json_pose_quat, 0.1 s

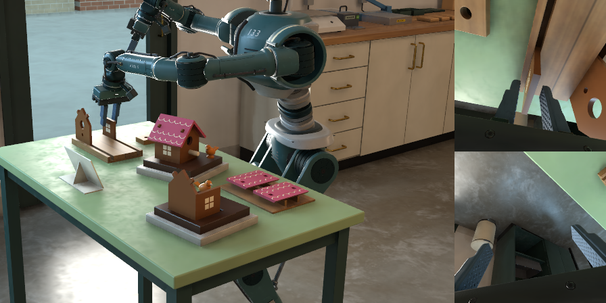R 428 -332 241, 40 -13 -91, 30 95 0, 110. L 544 -90 72, 9 -24 -97, 94 34 0, 28. Base. Camera 880 2028 678, -31 -90 -31, -95 32 3
{"right": {"position": [0.428, -0.332, 0.241], "rotation": [0.214, 0.147, 0.965, -0.034], "gripper": 0.110}, "left": {"position": [0.544, -0.090, 0.072], "rotation": [0.107, 0.568, 0.813, -0.075], "gripper": 0.028}, "base": [0.000, 0.000, 0.000]}

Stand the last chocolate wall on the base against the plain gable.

{"left": {"position": [0.544, -0.091, 0.066]}}
